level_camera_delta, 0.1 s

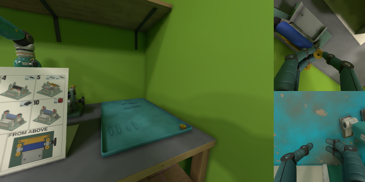R 99 699 -466, 0 100 0, -41 0 91, 33, tips 0 -26 146, 12 24 147, -12 24 147. L -536 72 469, 0 100 0, -47 0 -88, 15, tips 0 15 145, 12 -18 146, -12 -15 146. Base. Head 46 11. Camera 1045, 0 19 98, 100 0 0

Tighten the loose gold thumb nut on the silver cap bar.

R500500500500500500501t500500500i500500500m500500500 L499499500500555501486t500474486i500521491m500519492 B500500500 E500500
